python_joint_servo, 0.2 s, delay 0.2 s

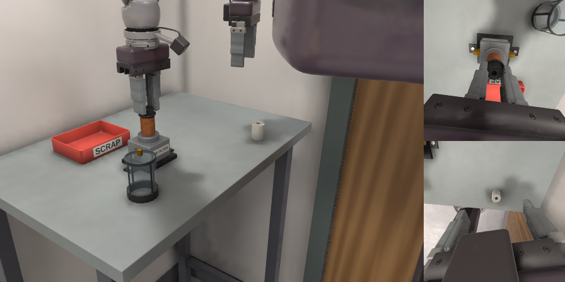R joints 38 30 29 117 0 4 -38, 289 -367 198, 0 0 -100, 0 -100 0, 94. L joints -43 70 17 50 0 43 21, 439 -169 126, 0 0 -100, 39 92 0, 25. Torso joints 926. Base. Camera 81 495 389, 28 -86 -42, -95 -32 1
right.servo_j([0.661, 0.522, 0.503, 2.042, 0.006, 0.077, -0.668])
right.gripper.move(0.094)
left.servo_j([-0.759, 1.229, 0.293, 0.875, -0.005, 0.746, 0.362])
left.gripper.move(0.025)
torso.move(0.926)
base.move(0.000, 0.000, 0.000)

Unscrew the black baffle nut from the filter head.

left.servo_j([-0.758, 1.228, 0.294, 0.874, 0.001, 0.749, 1.269])
left.gripper.move(0.000)
